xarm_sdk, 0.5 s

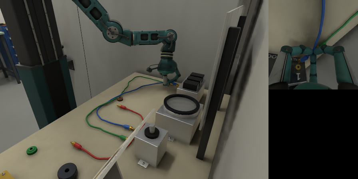R 525 227 31, 13 32 -94, 6 94 33, 4, tips 0 -11 136, 9 5 136, -7 4 136. Base. Camera 669 -585 429, -35 80 -48, 92 40 -1
arm.set_servo_cartesian([525.0, 227.2, 30.8, 160.5, 5.8, 174.6])
arm.set_gripper_position(21)
arm.move_thumb(0.0, -11.3, 135.9)
arm.move_index(9.3, 5.4, 135.7)
arm.move_middle(-7.3, 4.2, 135.7)
base.move(0.0, 0.0, 0.0)

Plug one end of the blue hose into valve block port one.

arm.set_servo_cartesian([528.6, 225.1, 34.8, 160.9, 6.2, 177.8])
arm.set_gripper_position(9)
arm.move_thumb(0.0, 4.1, 125.0)
arm.move_index(-9.3, -5.4, 118.7)
arm.move_middle(11.3, -6.6, 118.2)
base.move(-0.1, 0.0, 0.0)
